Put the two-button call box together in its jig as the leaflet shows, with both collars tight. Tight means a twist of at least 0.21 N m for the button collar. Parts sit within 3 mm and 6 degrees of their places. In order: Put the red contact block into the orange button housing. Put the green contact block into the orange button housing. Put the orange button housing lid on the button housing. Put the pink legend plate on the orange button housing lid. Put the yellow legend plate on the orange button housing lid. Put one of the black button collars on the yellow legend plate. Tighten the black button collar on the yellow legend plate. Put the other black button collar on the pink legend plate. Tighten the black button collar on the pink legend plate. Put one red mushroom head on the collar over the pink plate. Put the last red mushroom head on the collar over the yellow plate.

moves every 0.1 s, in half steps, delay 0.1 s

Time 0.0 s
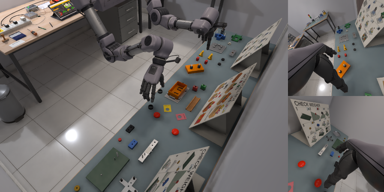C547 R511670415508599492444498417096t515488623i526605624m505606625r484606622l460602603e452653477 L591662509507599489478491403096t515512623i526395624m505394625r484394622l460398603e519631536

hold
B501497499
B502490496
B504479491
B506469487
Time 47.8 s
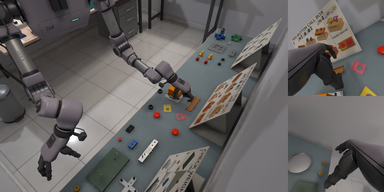C547 R421670323506599490425498434096t515488623i526605624m505606625r484606622l460602603e381653398 L551709436516598489410519538032t515486612i524423610m505456574r489460566l473462559e460665505

L498534471508582477500t500496496i500502499m500500499
L500532474510578477500t500500498i500499499m500499500
L502532476509570479500t500500499
L501530478506552485500t500500497i500498500m500500501
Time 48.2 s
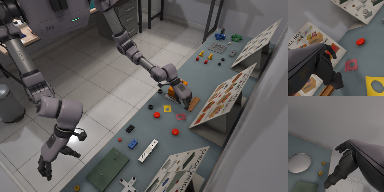C547 R421670323506599490425498434096t515488623i526605624m505606625r484606622l460602603e381653398 L551716429525595483455527585030t515485611i524424609m505456574r489460566l473462559e466663508

L501524482503530492500t500499497
L500516490501514496500
hold
hold
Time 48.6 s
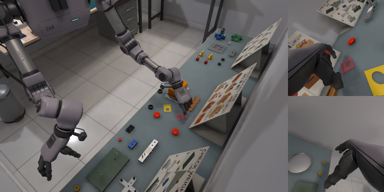C547 R421670323506599490425498434096t515488623i526605624m505606625r484606622l460602603e381653398 L551721426528594480475527593030t515484608i524422609m505456575r489460566l473462559e471661506

hold
L503506492505500507500
L508510487510500516500
L513516482518500527500
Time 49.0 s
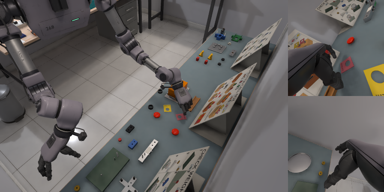C547 R421670324506599490425498434096t515488623i526605624m505606625r484606622l460602603e381653398 L551721426526595481474525593030t515484608i524422609m505456575r489460566l473462559e472661505

L514522486527500537500
L512526490525500534500
L507526493519500523500
L500528498508500511500
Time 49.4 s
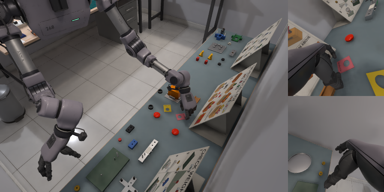C547 R422670323506599490425498434096t515488623i526605624m505606625r484606622l460602603e381653398 L553727423502600497471503596030t515484608i524422609m505456575r489460566l473462559e482655491

L498524500503500505500t500498500i500502500
L500514502t500495500i499505500
L500504500
Lt500495500i500505500
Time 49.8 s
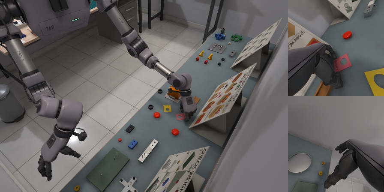C547 R421670323506599490425498434096t515488623i526605624m505606625r484606622l460602603e381653398 L553731423499600500471500596026t515482608i523426609m505456575r489460566l473462559e485652486

Lt500496500i500505500
Lt500498499i500503499
Lt501490497i499510496m500500497r500499498l500500498
Lt502483495i499516493r500500497
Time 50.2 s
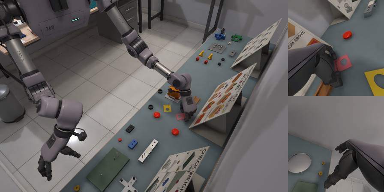C547 R421670323506599490425498434096t515488623i526605624m505606625r484606622l460602603e381653398 L553731423499600500471500596023t515480608i523428610m505456575r489460566l473462559e485652486

Lt502480494i498519491m500500497l500500497
Lt503479493i499520491m500500497r500500497
Lm500500497r500500497l500500498
Lm500500497l500500498
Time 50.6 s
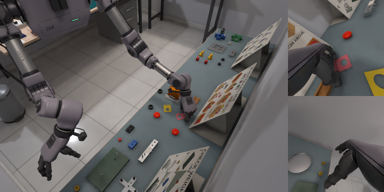C547 R421670323506599490425498434096t515488623i526605624m505606625r484606622l460602603e381653398 L553731423499600500471500596023t514480609i523428609m505456571r489460563l473462556e485652486

Lm500500497r500500497l500500498
L500500500
L500492500m500500497r500499497l500499498
L500482502
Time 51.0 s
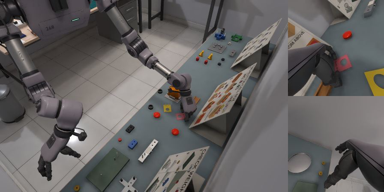C547 R421670323506599490425498434096t515488623i526605624m505606625r484606622l460602603e381653398 L553730423499600500471500596023t514480609i523428610m505456567r489460559l473462554e485653486

L499468504500494500500m500500497r500499498l500499498
L499460508500484500500
L496458514500468500500
L493460519500452500500m500499499r500498499l500499499
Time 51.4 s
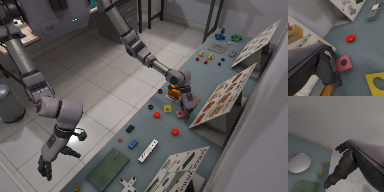C547 R422670323506599490425498434096t515488623i526605624m505606625r484606622l460602603e381653398 L553724424499600500463500593023t514480609i523428610m505456564r488459557l472461552e482655490

L492460525500442500500
L489464529500436500500
L489468533500436500500
L488472537500436498500
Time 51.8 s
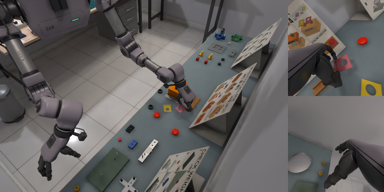C547 R421670323506599491425498434096t515488623i526605624m505606625r484606622l460602603e381653398 L551716429499600500433499574023t514480609i523428610m505455563r488457556l472460551e473660497

L488476539502436498500
L488478539502436500500
L486480538502436500500
L485482542502434500500
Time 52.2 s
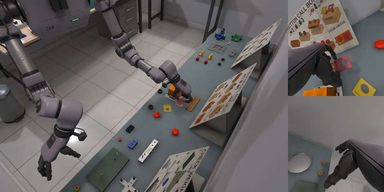C547 R421670323506599490425498434096t515488623i526605624m505606625r484606622l460602603e381653398 L548710438499600499405500530023t514480609i523428610m505455563r488457556l472460551e465663500

L485486542502436500500
L487486543502436500500
L487486545502436500500
L487490543502436500500t505478493
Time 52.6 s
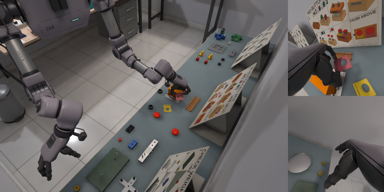C547 R421670323506599490425498434096t515488623i526605624m505606625r484606622l460602603e381653398 L546707447500600499401500484023t514480609i523428610m505455563r488457556l472460551e460664499

L485492544502434500500
L485492544502436500500
L485494544502436502500
L487496546502436502500
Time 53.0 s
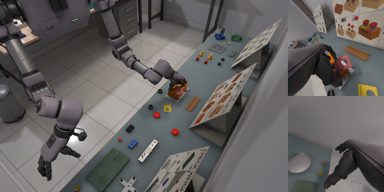C547 R421670323506599490425498434096t515488623i526605624m505606625r484606622l460602603e381653398 L542704457501600499419500442023t515480609i523428610m505455563r488457556l472460551e460664496

L487498546502440502500
L487502545502450502500
L486510540502464502500
L489518535502482502500
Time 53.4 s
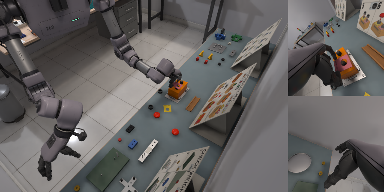C547 R421670323506599490425498434096t515488623i526605624m505606625r484606622l460602603e381653398 L540704465501600499445500416023t515480609i523428610m505455563r488457556l472460551e463663497

L493522521502492500500
L497520508
L500512498
L500506498
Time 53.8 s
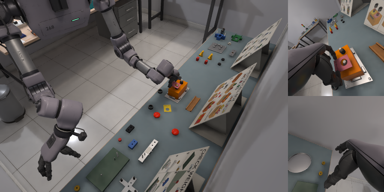C547 R421670323506599490425498434096t515488623i526605624m505606625r484606622l460602603e381653398 L538708470500600500453500412023t515480609i523428610m505455563r488457556l472460551e463664499

hold
hold
hold
L502500498496500501500
L502502498
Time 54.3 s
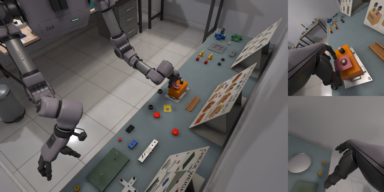C547 R421670323506599490425498434096t515488623i526605624m505606625r484606622l460602603e381653398 L538709470500600500453501412023t515480609i523428610m505455563r488457556l472460551e463664499

L502502500496502499500
L500504500
L500506500500500500500
L502506500
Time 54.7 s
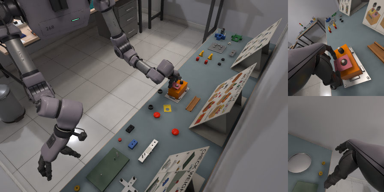C547 R421670323506599490425498434096t515488623i526605624m505606625r484606622l460602603e381653398 L539709469500600498452498412023t515480609i523428610m505455563r488457556l472460551e463664500

L500508498
L500510500
L500510500
L500508500
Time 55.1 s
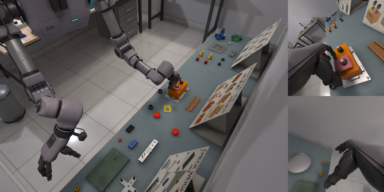C547 R421670323506599490425498434096t515488623i526605624m505606625r484606622l460602603e381653398 L539711469500600498453498412023t515480609i523428610m505455563r488457556l472460551e463664500

L500508500
L500510500
L500510500
L500508500
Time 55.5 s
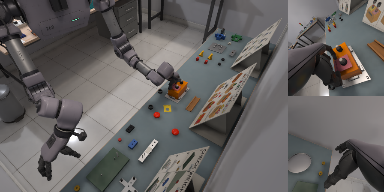C547 R421670323506599490425498434096t515488623i526605624m505606625r484606622l460602603e381653398 L539713469500600498453498412023t515480609i523428610m505455563r488457556l472460551e463664499

hold
hold
hold
Lt502489496i499511496
Lt499500500i500501500
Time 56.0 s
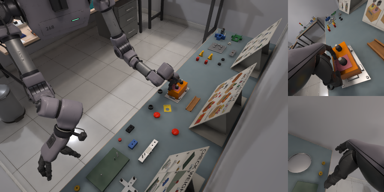C547 R421670323506599490425498434096t515488623i526605624m505606625r484606622l460602603e381653398 L539714469500600498453498412023t515480609i523428610m505455563r488457556l472460551e463664499

Lt500501500i500499500
L500498500
L500488500t500502500i500498500
L500474500t500504500i500496500m500501504r500502504l500501503
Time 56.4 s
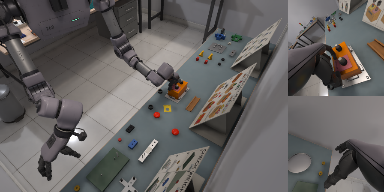C547 R421670323506599490425498434096t515488623i526605624m505606625r484606622l460602603e381653398 L539714469500600498453498412024t515480609i523427610m505455563r488457556l472460551e463664499

L500458500m500502507r500503506l501502505
L497450495500502500500t501500499i500499500m500502508r500503507l501502506
L485464479497510495500t501501499i500498500m500500506r500501506
L470486461494522489500m500499504r500500504l500500503
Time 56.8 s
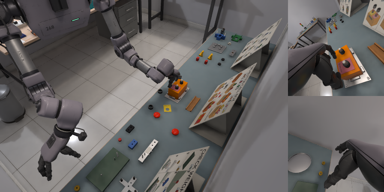C547 R422670323506599490425498434096t515488623i526605624m505606625r484606622l460602603e381653398 L539706469500600498452498412028t515484609i524424610m505457569r489460561l473462556e463664500

L457508451491542478500m500499503r500500503l500500502
L455522450490560470500
L457534453492568462500
L460542455492570458500
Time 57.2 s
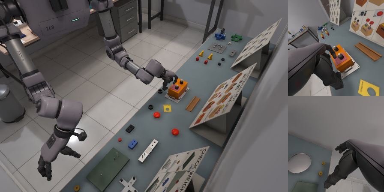C547 R421670323506599490425498434096t515488623i526605624m505606625r484606622l460602603e381653398 L532706459512599491429502429030t516484608i524422610m505456574r489460566l473462559e447667501

L462552458497568457500
L465554464498560459500
L474550474499544469500
L482538483499528482500
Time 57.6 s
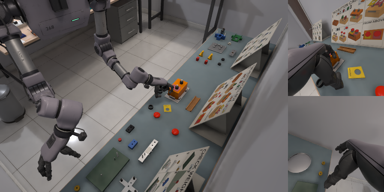C547 R421670323506599490425498434096t515488623i526605624m505606625r484606622l460602603e381653398 L525715450533592479409525468030t516484608i524422610m505456574r489460566l473462559e430666510

L493522493
hold
L500502500498502500500
hold
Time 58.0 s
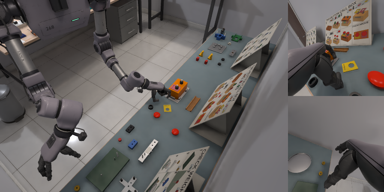C547 R421670323506599490425498434096t515488623i526605624m505606625r484606622l460602603e381653398 L523720448538589474408533479030t516484608i524422610m505456574r489460566l473462559e429666514

hold
L509498497501498504500
L515498492506498511500
L525502484517500523500
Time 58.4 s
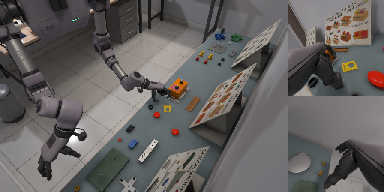C547 R421670324506599490425498434096t515488623i526605624m505606625r484606622l460602603e381653398 L523720448537589474408532479030t516484608i524422610m505456574r489460566l473462559e430666514

L527512480527500537500
L525520480530500543500
L521526483530500543500
L512528490523500532500
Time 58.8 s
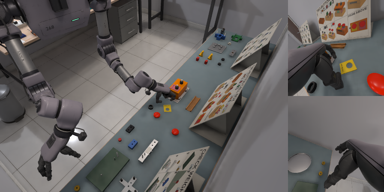C547 R421670323506599490425498434096t515488623i526605624m505606625r484606622l460602603e381653398 L527722445519597486403517482030t516484608i524422610m505456574r489460566l473462559e438667503

L507530495513500518500
L502528498507500507500
L500522500t500499500i500502500
L500512500500500500500t500496500i500505500
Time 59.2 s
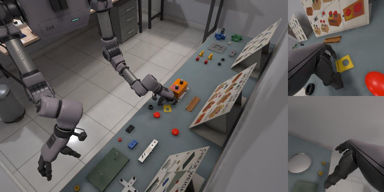C547 R422670323506599490425498434096t515488623i526605624m505606625r484606622l460602603e381653398 L529728444500600499401500483030t516484608i524422610m505456574r489460566l473462559e446666496

hold
Lt500495500i500505500
Lt500495500i500505500
Lt500498500i500501500
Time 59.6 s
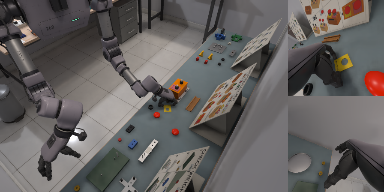C547 R422670323506599490425498434096t515488623i526605624m505606625r484606622l460602603e381653398 L529731444500600500401500483025t516481608i523427610m505456574r489460566l473462559e446666495

Lt501494498i500507497m500500499r500500499l500500499
Lt501486496i499514494m500500497r500500497l500500497
Lt502480493i498519490
Lm500500497r500500497
Lt503479493i499520491m500500497r500500497l500500498
Lm500500497l500500498
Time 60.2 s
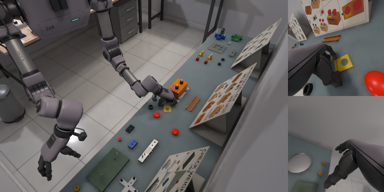C547 R421670323506599490425498434096t515488623i526605624m505606625r484606622l460602603e381653398 L529730444500600500401500483023t515480609i523428610m505456571r489460563l473462556e446666495

Lm500500497r500500497l500500498
L500498500m500500497r500499497l500499498
L500492500
L500482500m500500497r500499498l500499498
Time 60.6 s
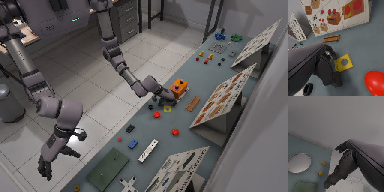C547 R421670323506599490425498434096t515488623i526605624m505606625r484606622l460602603e381653398 L529730444500600500401500483023t515480609i523428610m505456567r489460559l473462554e446666495

L502462502500494500500
L503444509500486500500m500500497r500499498l500499498
L511426520500470500500
L518418537500454500500
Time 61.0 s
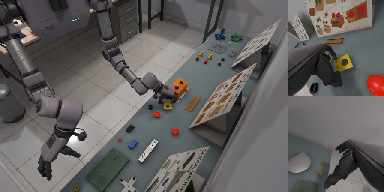C547 R421670323506599490425498434096t515488623i526605624m505606625r484606622l460602603e381653398 L529723445500600500402500479023t515480609i523428610m505456564r488459557l472461552e446666496

L530416557500444500500
L538424579502438500500
L546444592502438502500
L549458601502438502500
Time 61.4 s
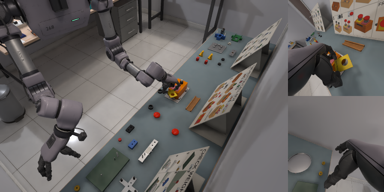C547 R421670323506599490425498434096t515488623i526605624m505606625r484606622l460602603e381653398 L533708454500600499414500450023t515480609i523428610m505456563r488458556l472460551e453666497

L549478599502442500500
L545498590502448500500
L534520568502464500500
L520532542502482500500
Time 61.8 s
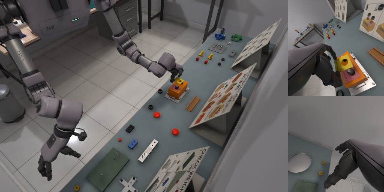C547 R422670323506599490425498434096t515488623i526605624m505606625r484606622l460602603e381653398 L543701474500600499442499418023t515480609i523428610m505456563r488458556l472460551e468663507

L507534519
L503526507
L502514500
hold
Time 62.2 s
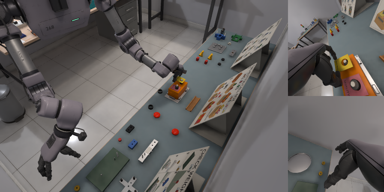C547 R421670323506599490425498434096t515488623i526605624m505606625r484606622l460602603e381653398 L547708482500600500453500412023t515480609i523428610m505456563r488458556l472460551e470662510

hold
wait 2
L502502498498498500500
L504502499
L504502501
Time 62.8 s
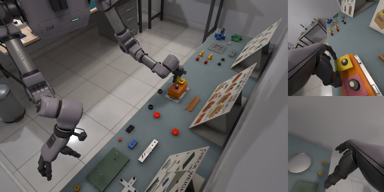C547 R421670323506599490425498434096t515488623i526605624m505606625r484606622l460602603e381653398 L547709481500600499453499412023t515480609i523428610m505456563r488458556l472460551e470662510

L500504500
L498506500t504478492m500499500r500499500l500499500
L500508500
L502510500
